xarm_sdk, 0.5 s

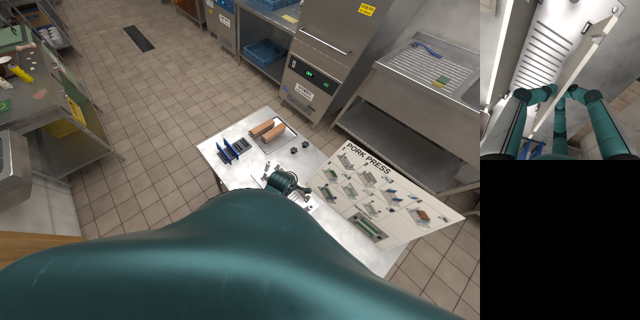R 357 -130 78, 1 1 -100, -73 68 0, 0, tips 0 -13 152, 5 3 149, -6 3 149. Base. Camera 94 11 810, 47 8 -88, 17 -99 0
arm.set_servo_cartesian([356.6, -130.4, 78.4, 179.9, 0.7, -133.1])
arm.set_gripper_position(3)
arm.move_thumb(0.0, -13.0, 152.1)
arm.move_index(5.4, 3.1, 149.3)
arm.move_middle(-5.5, 3.2, 148.7)
base.move(0.0, 0.0, 0.0)

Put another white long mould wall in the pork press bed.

arm.set_servo_cartesian([356.5, -130.9, 74.9, 180.0, 0.7, -133.1])
arm.set_gripper_position(163)
arm.move_thumb(0.0, 17.0, 132.1)
arm.move_index(-22.8, -13.5, 122.6)
arm.move_middle(21.8, -12.4, 123.1)
base.move(0.3, 0.0, 0.0)
